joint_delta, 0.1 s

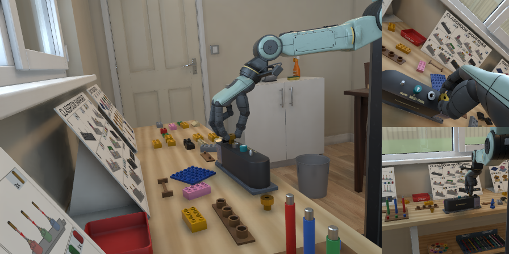R joints 26 -9 96 4 -50 -8, 484 -166 113, 0 -1 -100, 94 -34 0, 16, tips 20 39 148, 31 73 150, 7 75 149, -14 52 68. Torso joints 810. Base. Camera 955 542 325, -42 -88 -21, -89 45 -9

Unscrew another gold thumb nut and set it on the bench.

R546515487620468303485t504533486i497482493m499485493r500500500 B500500500
